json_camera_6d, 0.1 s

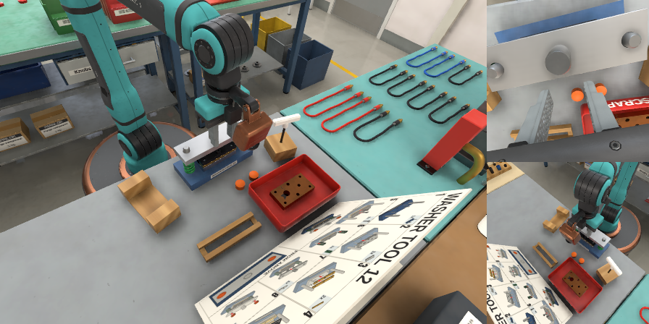R -49 -61 614, -6 63 78, 77 -47 44, 38. Camera 575, 6 -63 -77
{"arm": {"position": [-0.049, -0.061, 0.614], "rotation": [-0.638, -0.624, 0.450, 0.767, -0.468, 0.439], "gripper": 0.038}}

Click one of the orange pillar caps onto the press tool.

{"arm": {"position": [-0.018, -0.032, 0.595], "rotation": [-0.639, -0.620, 0.456, 0.767, -0.469, 0.437], "gripper": 0.041}}
